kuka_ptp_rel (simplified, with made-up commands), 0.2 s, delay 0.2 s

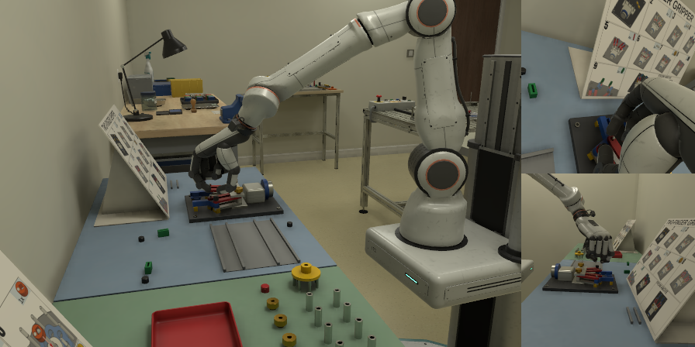R joints 26 2 120 -32 28 33, 554 -254 886, 2 2 -100, 71 -71 0, 7, tips 24 46 155, 25 87 156, 9 63 99, -14 56 88, -30 55 79. Torso joints 387. Base. Camera 765 870 1264, -28 -92 -28, -96 29 -2

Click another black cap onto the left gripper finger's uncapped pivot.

PTP_REL {A1 -0.05, A2 -0.09, A3 0.07, A4 -0.10, A5 0.02, A6 0.10}
GRIP(7.1)
SET_middle({middle_x -0.5, middle_y -0.1, middle_z 1.8})
SET_ring({ring_x 0.1, ring_y -0.3, ring_z 1.7})
SET_base({forward -1.7, left 4.0, turn_left 0.00})
